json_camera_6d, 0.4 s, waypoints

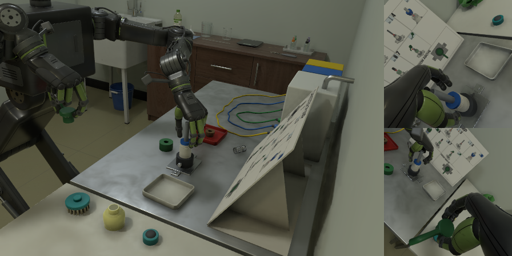R -299 -44 782, -7 88 46, 98 16 -15, 31, tips 15 22 124, 24 67 125, 7 69 125, -10 43 56, -22 42 51. L -16 31 961, -7 89 45, -61 -40 68, 52, tips 15 -14 125, 24 -80 125, 6 -81 125, -10 -40 66, -22 -39 59. Base. Camera 563, 7 -89 -46
{"right": {"position": [-0.299, -0.044, 0.782], "rotation": [0.203, -0.439, 0.875, 0.976, 0.158, -0.147], "gripper": 0.031, "thumb": [0.015, 0.022, 0.124], "index": [0.024, 0.067, 0.125], "middle": [0.007, 0.069, 0.125], "ring": [-0.010, 0.043, 0.056], "little": [-0.022, 0.042, 0.051]}, "left": {"position": [-0.016, 0.031, 0.961], "rotation": [-0.786, 0.233, -0.573, -0.615, -0.396, 0.682], "gripper": 0.052, "thumb": [0.015, -0.014, 0.125], "index": [0.024, -0.080, 0.125], "middle": [0.006, -0.081, 0.125], "ring": [-0.010, -0.040, 0.066], "little": [-0.022, -0.039, 0.059]}, "base": [0.000, 0.000, 0.000]}

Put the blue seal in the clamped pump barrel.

{"right": {"position": [-0.299, -0.044, 0.782], "rotation": [0.203, -0.439, 0.875, 0.976, 0.158, -0.147], "gripper": 0.016, "thumb": [0.016, 0.041, 0.119], "index": [0.023, 0.059, 0.123], "middle": [0.006, 0.061, 0.122], "ring": [-0.010, 0.043, 0.056], "little": [-0.022, 0.042, 0.051]}, "left": {"position": [-0.018, -0.057, 0.931], "rotation": [-0.786, 0.232, -0.573, -0.614, -0.396, 0.682], "gripper": 0.058, "thumb": [0.015, -0.010, 0.125], "index": [0.024, -0.083, 0.125], "middle": [0.006, -0.084, 0.125], "ring": [-0.010, -0.040, 0.066], "little": [-0.021, -0.039, 0.059]}, "base": [0.000, 0.000, 0.000]}
